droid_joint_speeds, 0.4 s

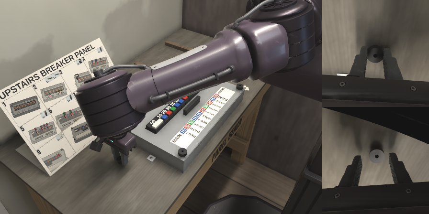R joints 55 70 -86 52 -60 8 141, 396 -618 859, -1 0 -100, -92 -38 0, 44. L joints 70 56 -105 92 -58 -12 34, 433 300 851, 0 0 -100, 100 0 0, 24. Torso joints 852. Base. Camera -24 693 1572, 45 -61 -65, -81 -59 -1

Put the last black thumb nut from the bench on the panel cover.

[-0.09, -0.07, 0.00, -0.11, 0.11, 0.06, -0.02, 0.96, 0.10, -0.10, 0.24, 0.15, -0.37, -0.02, 1.22, 1.00, 0.001, 0.000, 0.000, 0.000]
